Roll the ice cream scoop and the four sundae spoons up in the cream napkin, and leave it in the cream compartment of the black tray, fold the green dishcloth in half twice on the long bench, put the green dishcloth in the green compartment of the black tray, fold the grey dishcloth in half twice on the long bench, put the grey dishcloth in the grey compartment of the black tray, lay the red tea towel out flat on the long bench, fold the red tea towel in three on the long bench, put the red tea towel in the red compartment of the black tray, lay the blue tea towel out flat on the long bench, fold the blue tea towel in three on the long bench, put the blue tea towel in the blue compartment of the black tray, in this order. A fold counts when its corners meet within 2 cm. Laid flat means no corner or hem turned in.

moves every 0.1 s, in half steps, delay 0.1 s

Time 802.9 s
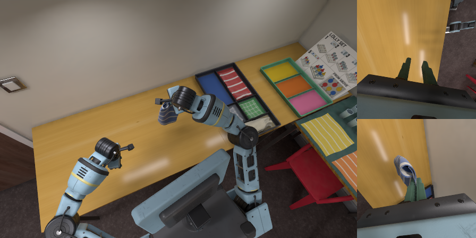C562 R500685374478585549466447577003e575677325 L436738313500600500516500401030e404696242

B516462500
B517462500
B518461500
B518460500
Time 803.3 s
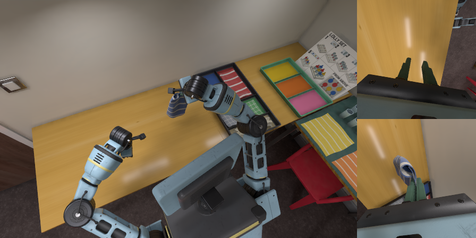C562 R513685387478585549466447577003e587677339 L448738326500600500516500401030e416696255

B518460501
B517460501
B517460500
B517460500
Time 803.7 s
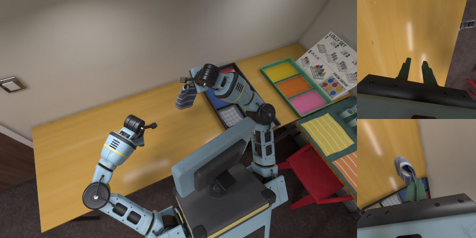C562 R525685401478585549466447577003e600677353 L461738340500600500516500401030e429696269

B518460500
B518461500
B517462500
B516463500
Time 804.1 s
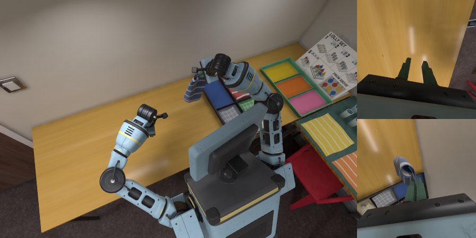C562 R538685416478585549466447577003e612677367 L473738355500600500516500401030e441696283

B516463500
B516464500
B515466500
B514468501
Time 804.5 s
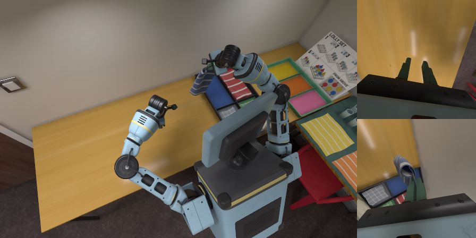C562 R550685429478585549466447577003e624677380 L485738368499600500516500401030e453696296

B514469501
B513470500
B512472500
B511475500
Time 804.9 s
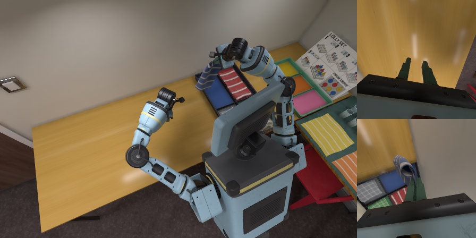C562 R559685439478585548465447577003e634677392 L494738378500600500517500401030e463696307

B510477500
B510479500
B509480500
B508482500
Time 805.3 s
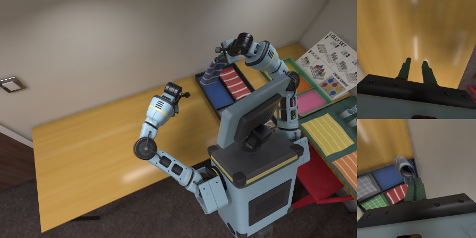C562 R566685447478585549465447577003e641677400 L502738386500600500517500401030e471696316

B506485500
B505488500
B504490500
B503493500
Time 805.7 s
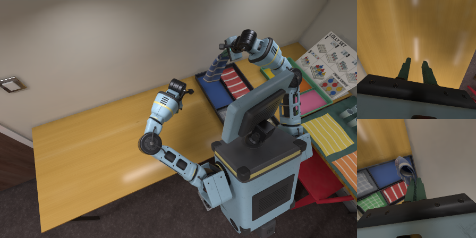C562 R571685452478585549465447577003e646677405 L506738391500600500517500401030e476696321

B502495500
hold
hold
hold
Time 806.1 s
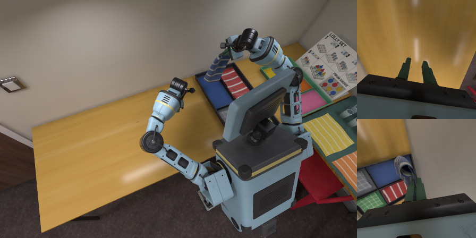C562 R572685454478585548465447577003e648677407 L508738393500600500517500401030e477696323

hold
hold
hold
hold
